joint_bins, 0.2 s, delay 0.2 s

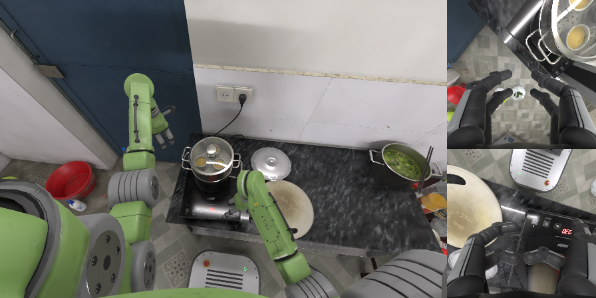R joints -30 -32 48 84 136 124 59, 339 -48 896, 0 -1 -100, -31 95 -1, 84, tips 18 -12 133, 18 88 140, -18 11 108, -18 -11 108. L joints 15 -1 74 36 64 -149 93, 522 307 1063, -5 -6 -100, -69 -72 8, 31, tips 18 24 147, 18 -24 147, -18 -23 146, -18 24 147. Torso joints 840. Base. Camera 104 10 1675, 56 7 -83, 12 -99 0

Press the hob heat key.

128 128 128 128 128 128 128 154 128 128 128 128 125 129 128 128 128 128 128 128 128 128 128 128 128 128 128 64 128 128 128 128 128 128 128 128 128 128 128 128 128 128 128 128
